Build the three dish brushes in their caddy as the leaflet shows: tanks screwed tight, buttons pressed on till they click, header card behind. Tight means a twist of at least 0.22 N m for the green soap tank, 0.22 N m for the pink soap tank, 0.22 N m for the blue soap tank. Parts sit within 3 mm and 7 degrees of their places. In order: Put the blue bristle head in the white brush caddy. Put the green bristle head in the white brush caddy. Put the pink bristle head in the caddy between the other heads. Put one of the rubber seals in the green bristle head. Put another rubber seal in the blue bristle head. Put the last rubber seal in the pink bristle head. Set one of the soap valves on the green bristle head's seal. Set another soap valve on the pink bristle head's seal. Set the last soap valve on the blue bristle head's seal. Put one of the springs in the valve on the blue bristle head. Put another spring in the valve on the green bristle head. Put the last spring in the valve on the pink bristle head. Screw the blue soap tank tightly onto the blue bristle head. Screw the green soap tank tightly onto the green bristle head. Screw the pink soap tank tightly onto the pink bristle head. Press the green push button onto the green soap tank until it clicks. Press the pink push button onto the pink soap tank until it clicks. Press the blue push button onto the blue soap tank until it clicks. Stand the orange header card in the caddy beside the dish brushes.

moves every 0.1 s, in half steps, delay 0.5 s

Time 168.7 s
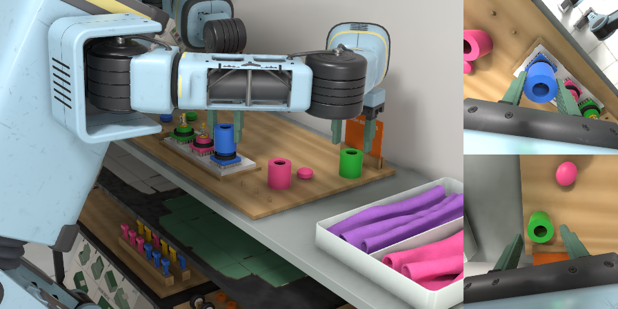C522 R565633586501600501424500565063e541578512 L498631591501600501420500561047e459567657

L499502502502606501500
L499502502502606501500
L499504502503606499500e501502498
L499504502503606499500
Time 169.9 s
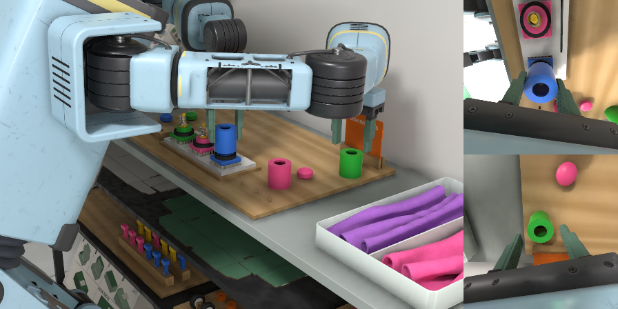C522 R565633586501600501424500565063e542578512 L498631591500600500600500509047e459571658

L500504500501606498500
L500504500501606498500
L500504500501606498500
L500504500500606500500e500500500
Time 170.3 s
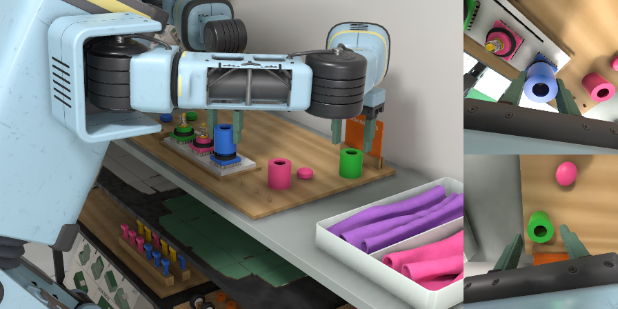C522 R564633586501600501424500565063e542578512 L498632591500600500576500435047e459572658

L500504500500606500500
L500504500500606500500
L500504500500606500500
L500504500500582500500e499500502
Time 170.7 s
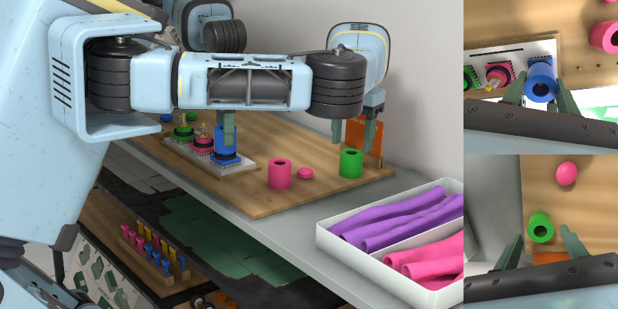C522 R565633586501600501424500565063e542578512 L498632591500600501506501400047e459573658

L500502500498540499500
hold
hold
L500504500500500500500
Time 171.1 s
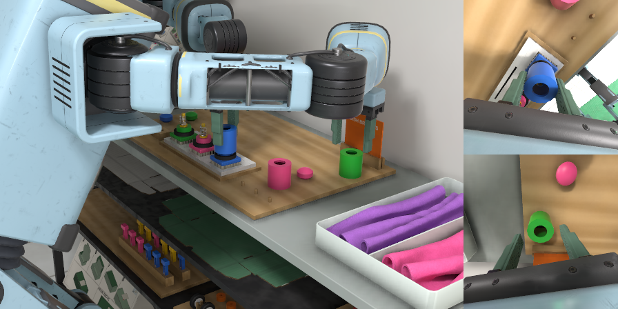C522 R565633586501600501424500565063e542578512 L498632591500600501432501426047e459574658

hold
hold
L500500500500500500500
hold
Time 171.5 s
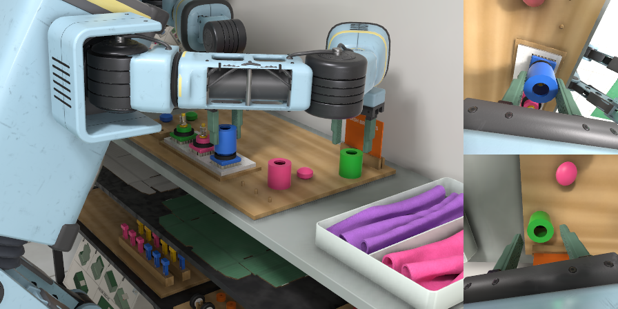C522 R564633586501600501424500565063e542578512 L498632591500600501420501440047e459573658

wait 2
L500502500500454500515
L500502500500410500509
L500504500498394499500e500498500
L500502500498392499500
L500500500500388500500
L500500500499388502500e501496498
L500500500500390500500
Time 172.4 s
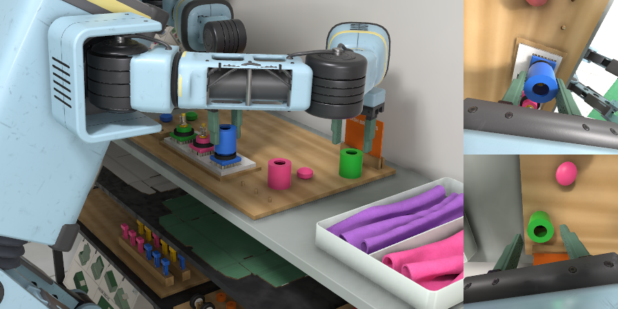C522 R565633586501600501424500565063e542578512 L498632592500600501436501423055e459574658

L500498500500390500500
L500498500498390499500e499498502
L500500500500390500500
L500502500500390500500e501494498
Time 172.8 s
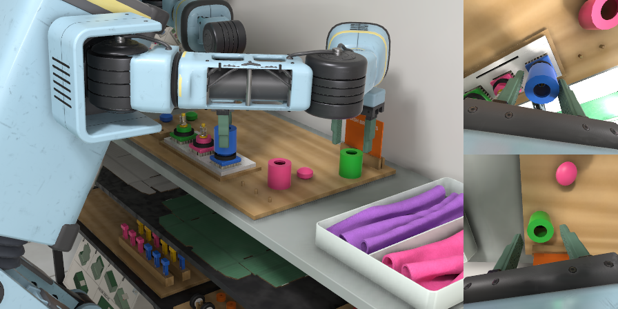C522 R565633586501600501424500565063e542578512 L498632591500600501514501401056e459573658

L500502500500390500500
L500500500500390500500
L500498500498388499500e499498502
L500500500498388499500
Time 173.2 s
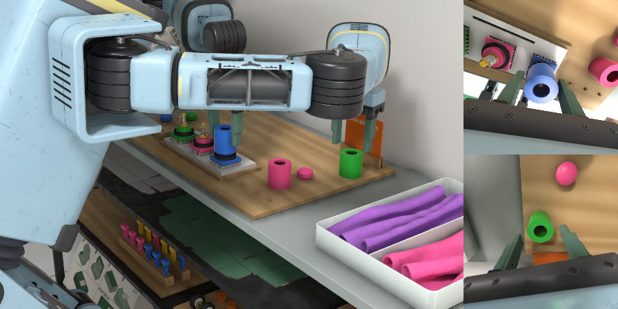C522 R565633586501600501424500565063e542578512 L498632592501600500582500443056e459572658

L500500500499390502500e499494502
L500500500499390502500
L500498500500390500500e499494502
L500500500500390500500
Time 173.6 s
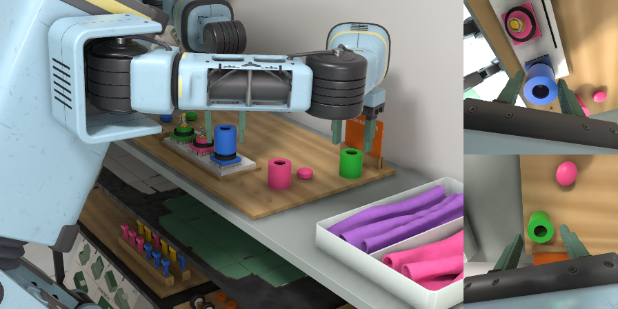C522 R565633586501600501424500565063e542578512 L498632591501600501597499523056e459572658

L500500500498390499500e499494502
L500500500498390499500
L500500500500390500500e501490496
L500500500499390502500
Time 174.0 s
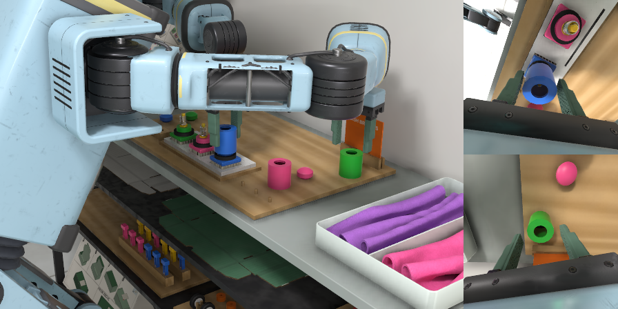C522 R565633586501600501424500565063e542578512 L498632592500600501547499588056e459571658

L500502500497390501500
L500502500498390499500e501494498
L500498500500390500500
L498498499500390500500
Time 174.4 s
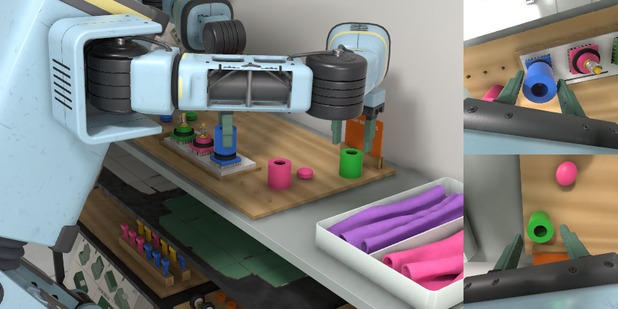C522 R564633586501600501424500565063e542578512 L498632592501600501467500594056e459570658

L500500500500400500480e500496500
L500502500500472500500
L500500500500558500500
L500500500500602500500e499504502
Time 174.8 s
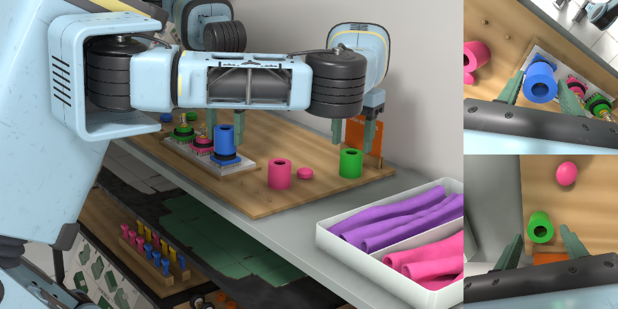C522 R565634586501600501424500565063e542578512 L498632592501600500408500538056e459568658

L500502500500610500500
L500502500500610500500
L500500500502612501500e501502498
L500502500502612501500
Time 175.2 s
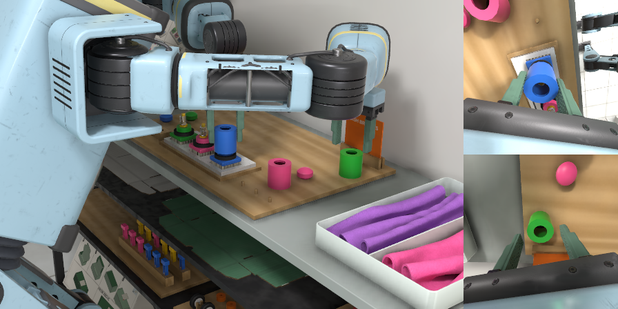C522 R565633586501600501424500565063e542578512 L498632592501600501400501499047e459569658

L499502502502612501500
L499502502500610500500e500502500
L499502502500610500500
L499502502503610499500
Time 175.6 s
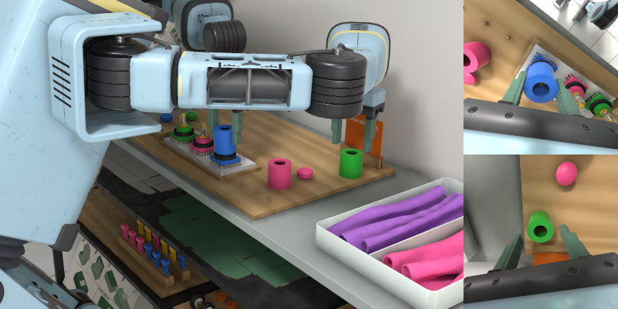C522 R565633586501600501424500565063e541578512 L498632591501600500432500573047e459570658

L499502502503610499500
L499502502503612499500
L499502502502610501500e500498500
L501502503502612501500
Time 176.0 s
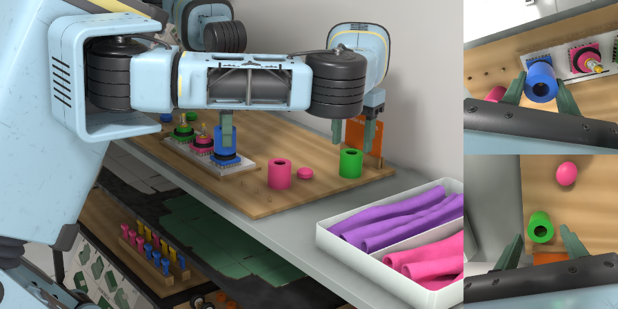C522 R565633586501600501424500565063e541578512 L498632591500600500510500600047e459571658

L501502503503610499500
L501502503501610498500
L499502502501610498500e500500500
L502502501501612498500
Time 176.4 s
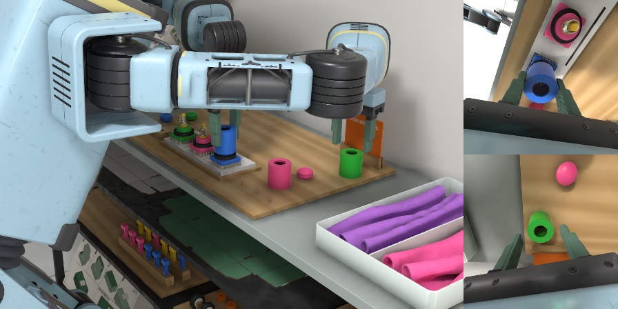C522 R565633586501600501424500565063e541578512 L498632591500600500580500560047e459572658

L502502501501612498500
L502502501501610498500e501500498
L502502501501610498500
L502502501501612498500
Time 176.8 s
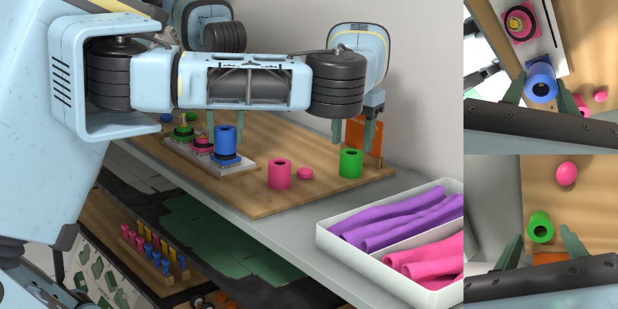C522 R564633586501600501424500565063e541578512 L498632591500600500598500481047e459573658

L503502499500610500500
L503502499500610500500e500498500
L501502498498610499500
L501502498498610499500
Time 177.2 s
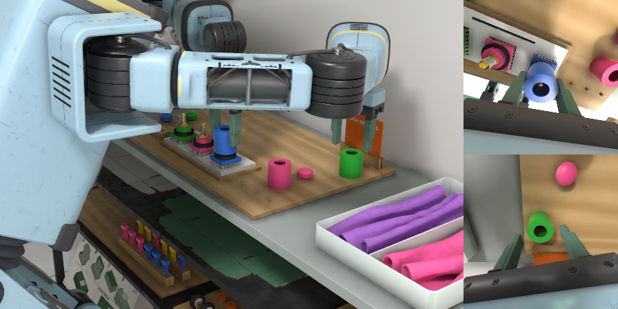C522 R564633586501600501424500565063e542578512 L498633592500600500551500414047e459573658

L500502500500606500500
L500500500500570500500
L500500500500526500500
hold
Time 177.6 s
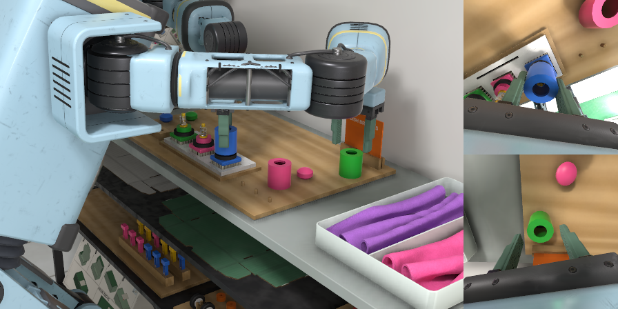C522 R564633586501600501424500565063e542578512 L498633592500600501470501405047e459573658

hold
L500500500498454499514e500492500
L500500500498406499508
L500500500500390500500
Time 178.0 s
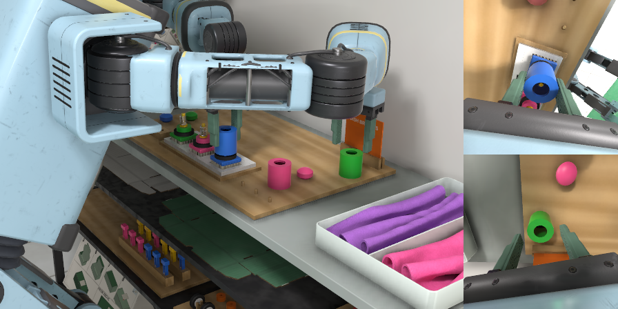C522 R565633586501600501424500565063e542578512 L498633592500600501420501440047e459574658

L500500500500390500500e501498498
L500500500500390500500
L500500500500390500500e500496500
L500500500499388502500
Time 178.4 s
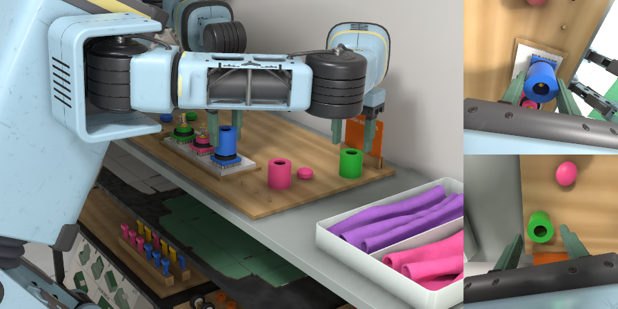C522 R565633586501600501424500565063e542578512 L498633592501600500437501423060e459573658

L500500500500390500500e499496502
L500500500500390500500
L501500498498390499500e499496502
L500500500498390499500
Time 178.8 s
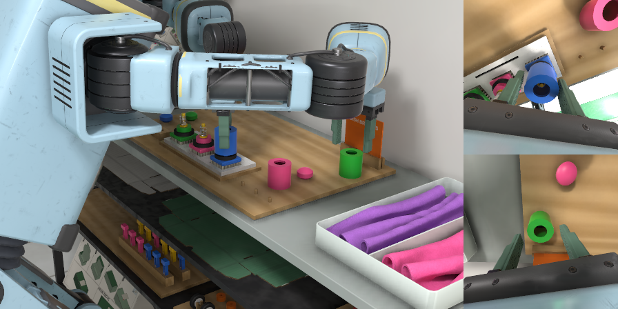C522 R565633586501600501424500565063e542578512 L498633592501600501515501401055e459573658

L500500500500390500500
L500500500499390502500e500498500
L500500500499388502500
L500500500500390500500e499494502
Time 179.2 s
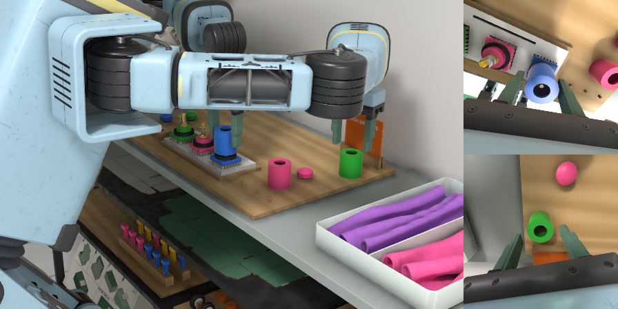C522 R565633586501600501424500565063e542578512 L498633591500600501583500445055e459573658

L500500500500390500500
L500500500500390500500e499496502
L500500500500388500500
L500500500500390500500e499494502
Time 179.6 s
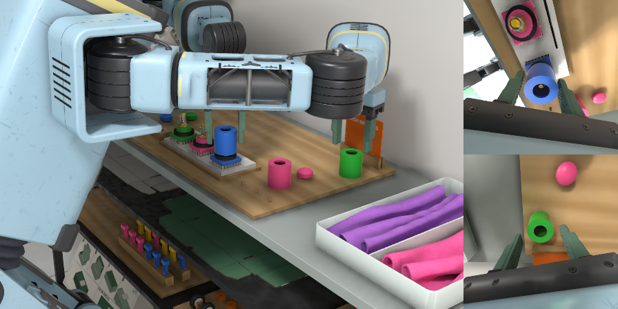C522 R565633586501600501424500565063e542578512 L498633592500600500597500525055e459572658

L501500498498390499500
L500500500498390499500e499494502
L500500500499390502500
L500500500499388502500e500496500
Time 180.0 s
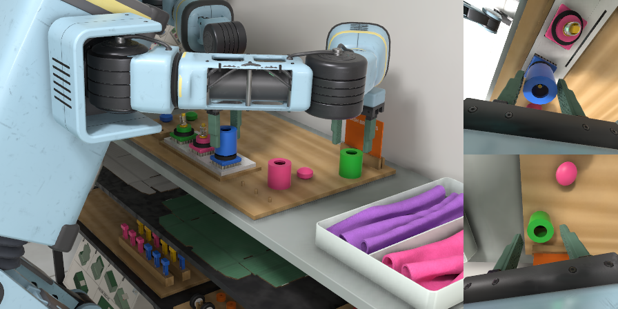C522 R565633586501600501424500565063e542578512 L498633592500600501546499589055e459572658

L498500499500390500500
L500500500500390500500e499494502
L500500500498390499500
L500500500500390500500e499490497
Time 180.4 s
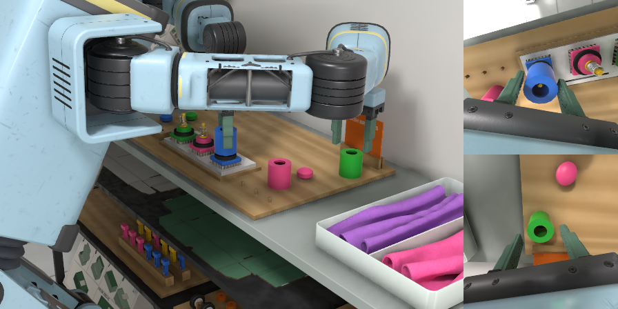C522 R565633586501600501424500565063e542578512 L498633592501600501465500594055e459571658

L500500500500404500481
L500500500500482500500
L499504502500566500500
L500504500500604500500
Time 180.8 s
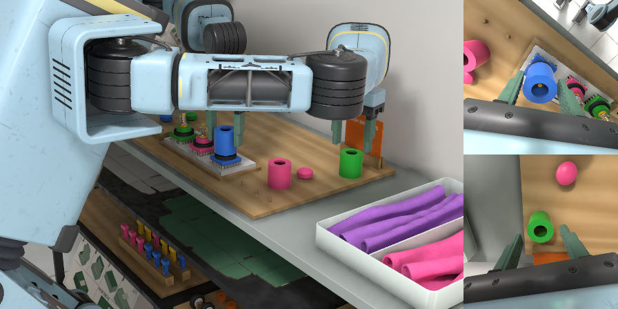C522 R565633586501600501424500565063e542578512 L498633591500600500407500537055e459570658

L500504500500614500500e501502498
L500504500500614500500
L500504500500612500500
L500504500502614501500
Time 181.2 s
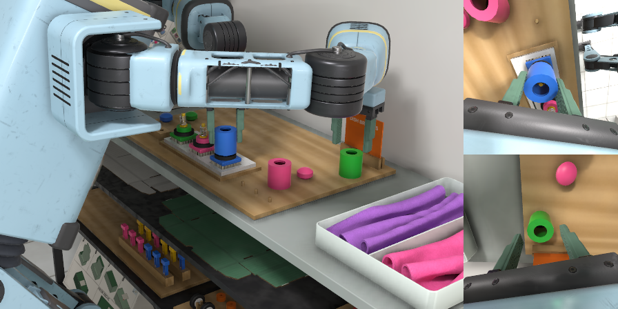C522 R564633586501600501424500565063e541578512 L498632591500600500400500501047e459569658

L500504500503612499500
L499504502501612498500e500498500
L499504502500614500500
L499504502502612501500
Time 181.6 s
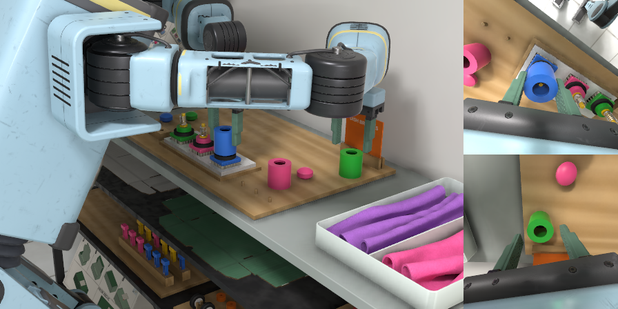C522 R564633586501600501424500565063e541577512 L498633591500600500433500574047e459570658

L499504502502612501500
L499504502501614498500
L499504502501614498500e501498498
L499504502503612499500
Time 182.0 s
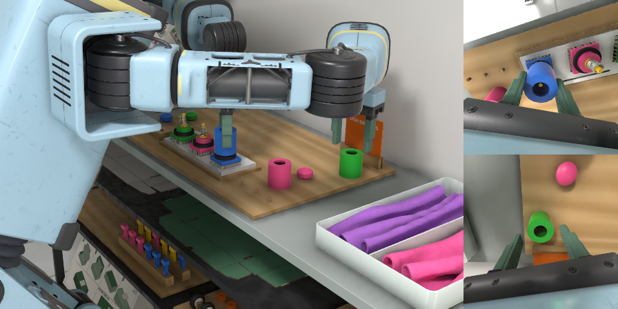C522 R565633586501600501424500565063e541578512 L498633591501600500511500599047e459571658

L501504503503612499500
L501504503500614500500
L501504503500612500500
L500504500501614498500e501500498
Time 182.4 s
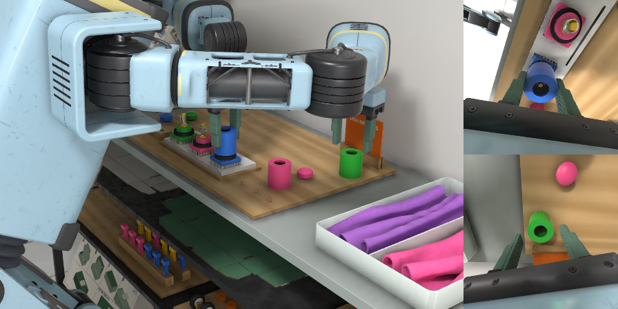C522 R565633586501600501424500565063e541578512 L498633591501600500581500558047e459572658

L500504500501614498500
L502504501501612498500
L502504501500614500500
L502504501500614500500e500500500
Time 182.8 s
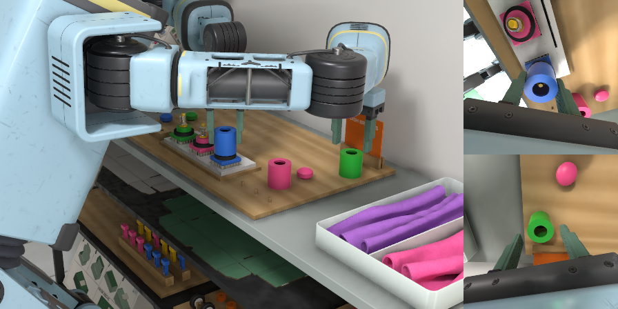C522 R564633586501600501424500565063e541578512 L498633591500600500598500479047e459573658

L500504500501614498500
L500504500499614497500
L502504501500614500500
L500504500500612500500e500500500
